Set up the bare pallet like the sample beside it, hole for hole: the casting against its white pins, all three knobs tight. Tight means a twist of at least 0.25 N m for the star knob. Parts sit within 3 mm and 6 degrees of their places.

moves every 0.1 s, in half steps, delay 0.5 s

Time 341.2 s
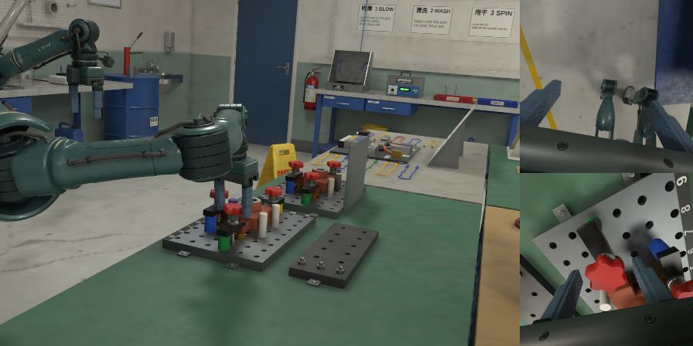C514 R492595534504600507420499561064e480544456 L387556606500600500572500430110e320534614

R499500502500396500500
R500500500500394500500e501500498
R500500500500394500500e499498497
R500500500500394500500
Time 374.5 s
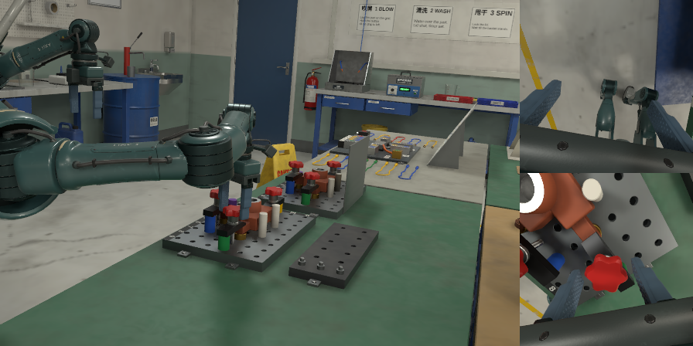C514 R492596534500600500575500433062e481548460 L387556606500600500572500430110e320534614

R500502500500500500460
R500500500500500500460
R500500500500504500490
R500500500500524500490
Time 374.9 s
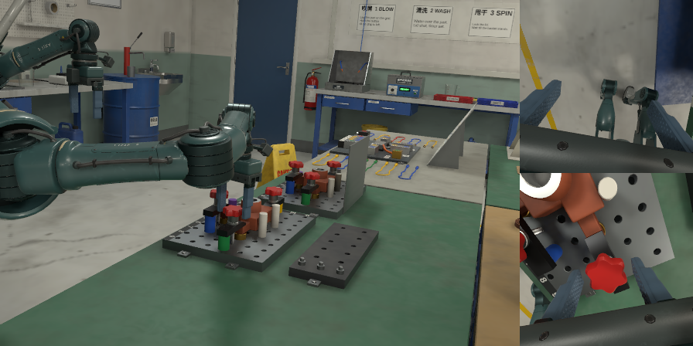C514 R492596534500600499580500440061e481548460 L387556606500600500572500430110e320534614

R500500500500548500490e498492499
R500500500500574500500e498490499
R500500500500592500500
R500500500500600500500
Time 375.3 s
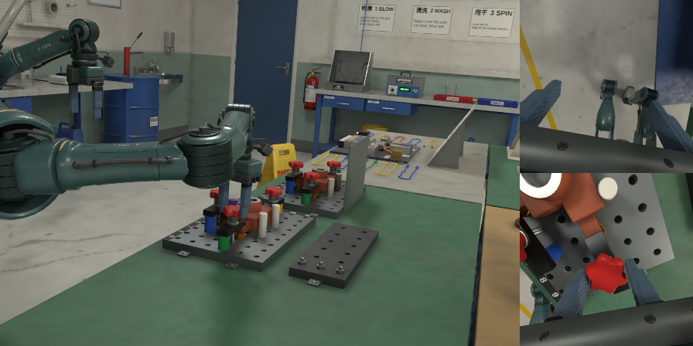C514 R492596534500600499580500440047e481548460 L387556606500600500572500430110e320534614

R500500500500602500500
R500500500500602500500
R500500500500602500500
R499500502500602500500e498490499
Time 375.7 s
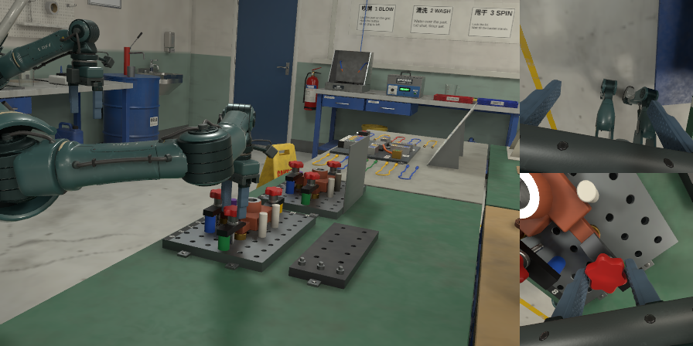C514 R492596534500600499548500412047e480547460 L387556606500600500572500430110e320534614

R499500502500602500500
R499500502500602500500
R499500502500602500500
R499500502500602500500
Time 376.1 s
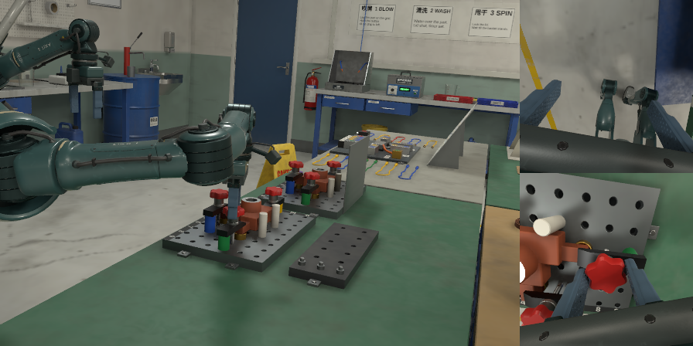C514 R492596534499600500475500403047e480547460 L387556606500600500572500430110e320534614

R499500502500602500500
R499500502500602500500e498490499
R499500502500602500500
R499500502500602500500
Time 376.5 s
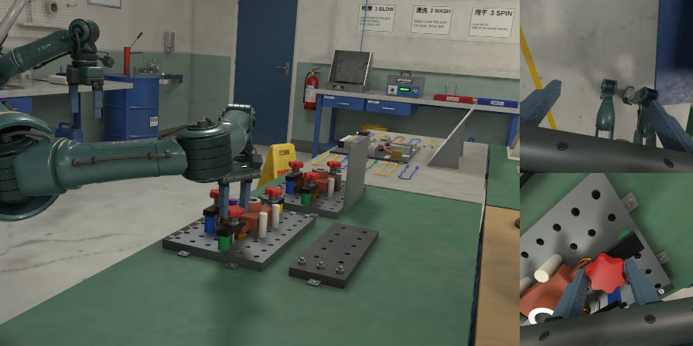C514 R492596533499600500415500447047e480546460 L387556606500600500572500430110e320534614

R499500502500602500500
R499500502500602500500
R499500502500602500500
R499500502500602500500e499490502
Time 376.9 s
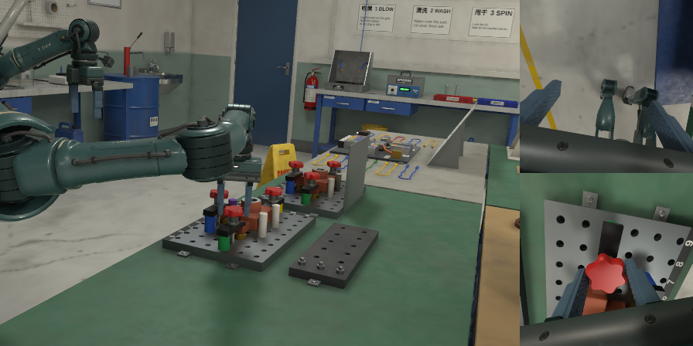C514 R492596533500600500402500521047e480544459 L387556606500600500572500430110e320534614

R499500502500598500500
R500500500500578500500
R500500500500556500500
R500500500500530500500
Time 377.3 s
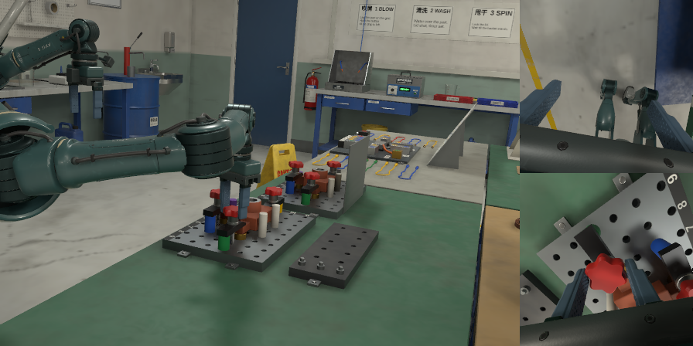C514 R491596534500600501444500583047e480544459 L387556606500600500572500430110e320534614

hold
R500500500500504500500
hold
hold
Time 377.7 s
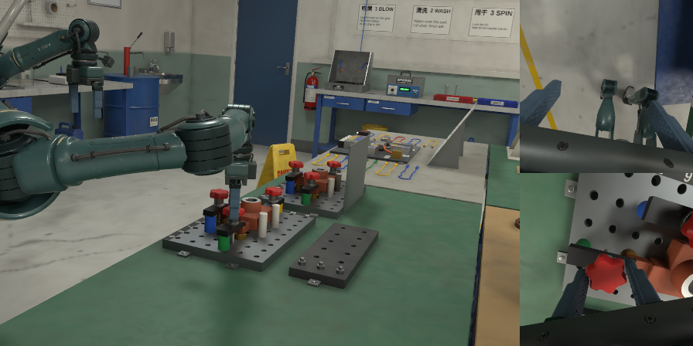C514 R491596534500600500504500600047e480543459 L387556606500600500572500430110e320534614

R500500500500510500500
R500500500500520500500
R500500500500524500500
R500500500500524500500
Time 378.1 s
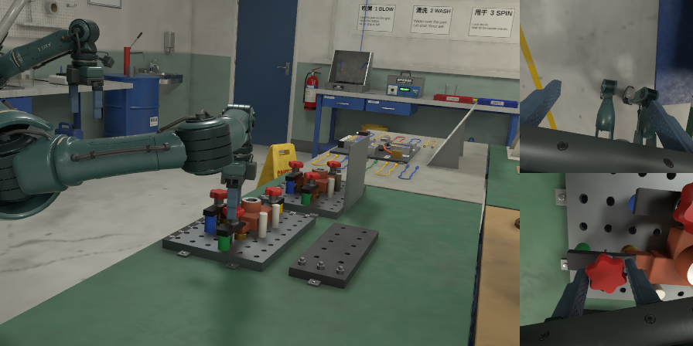C514 R491596534500600500512500599047e480543459 L387556606500600500572500430110e320534614

R500500500500524500500
R500500500500526500500
R500500500500526500500
R500500500500524500500
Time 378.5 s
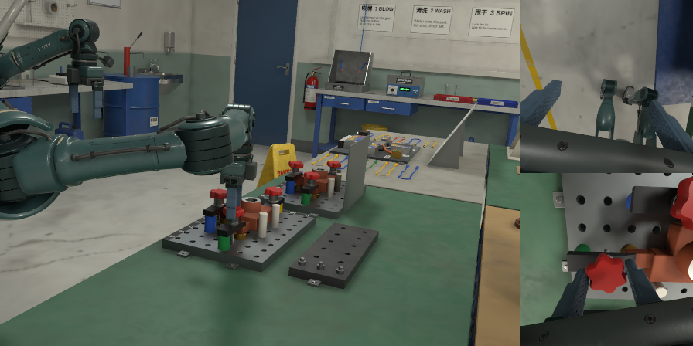C514 R491596534500600500521500598047e480543460 L387556606500600500572500430110e320534614

R500500500500520500500
R500500500500516500500
hold
hold
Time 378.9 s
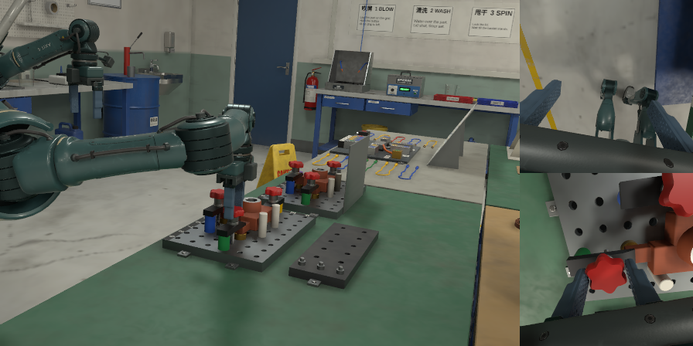C514 R491596534501600500537500593047e480543460 L387556606500600500572500430110e320534614

hold
R500500500500504500517
hold
hold
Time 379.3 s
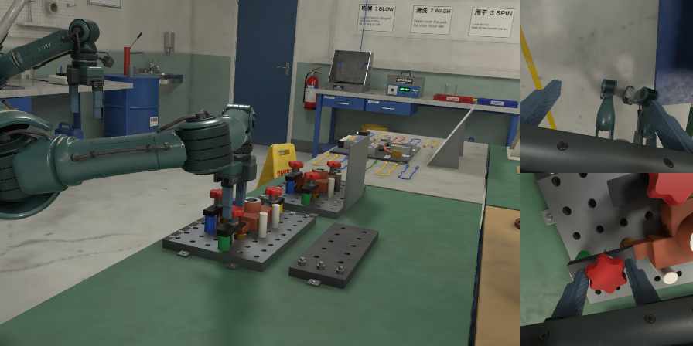C514 R491596534501600500546500589047e480543460 L387556606500600500572500430110e320534614

hold
hold
hold
R500498500
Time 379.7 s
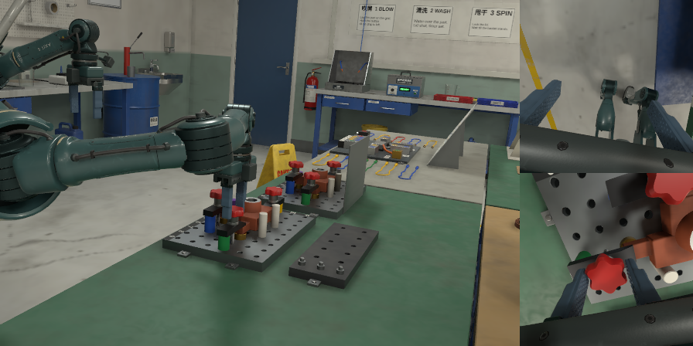C514 R491596534501600500547500588058e480543460 L387556606500600500572500430110e320534614

R500496500
hold
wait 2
R502482501
R502464501
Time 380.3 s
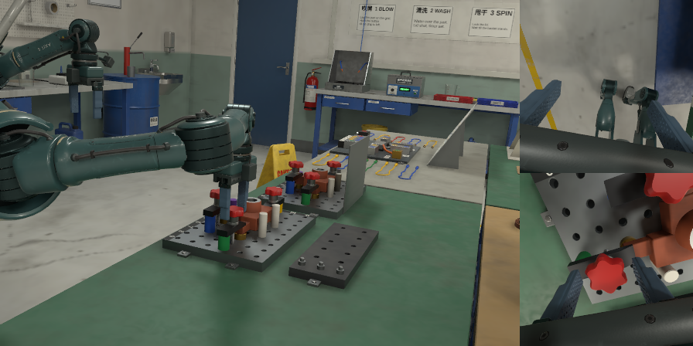C514 R491596534501600500548500588064e480542460 L387556606500600500572500430110e320534614

R500454500
R499454497500500500540e494476499
R499456493500500500540
R498460486500500500540
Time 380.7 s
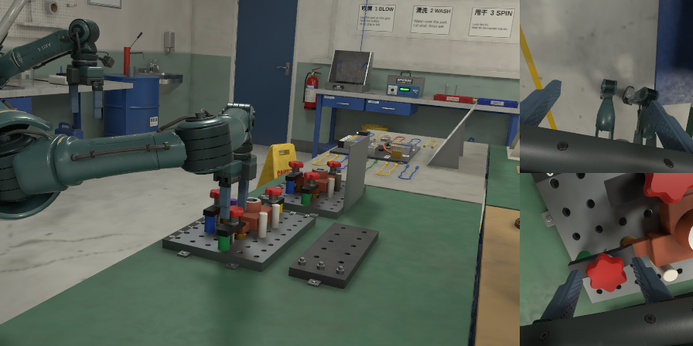C514 R492595534501600500548500588064e480542460 L387556606500600500572500430110e320534614

R494474466500500500536
R488488446
R485496424
R485500411
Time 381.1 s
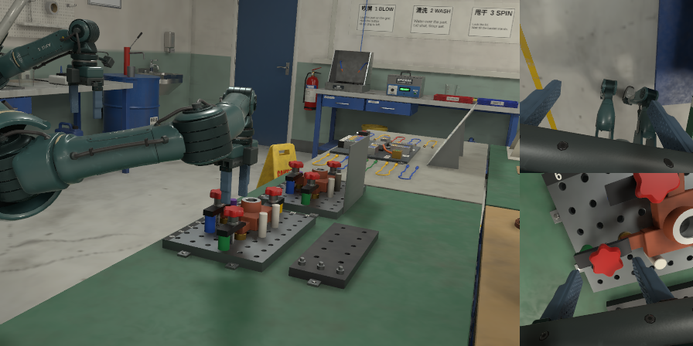C514 R491585533501600500548499588074e479538459 L387556606500600500572500430110e320534614

R485500406
R484500404
R484500404
R484502404
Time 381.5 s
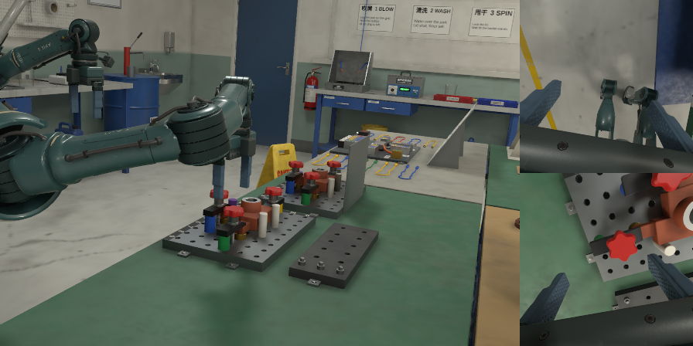C514 R489581522501600500548499588109e478538449 L387556606500600500572500430110e320534614

R485502406
R484502408
R484502408
R482504412
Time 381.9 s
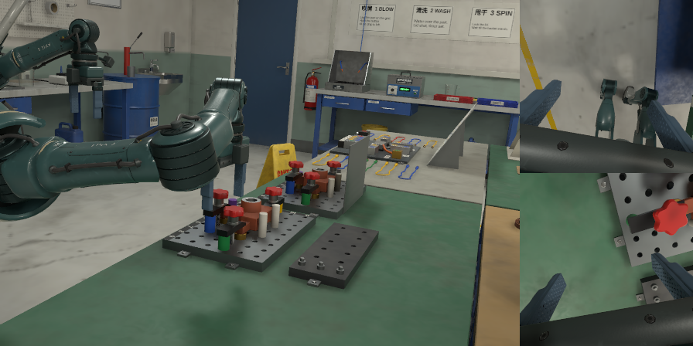C514 R486581502501600501548499588110e474544429 L387556606500600500572500430110e320534614

R484502422
R489502435
R493500450
R495502464
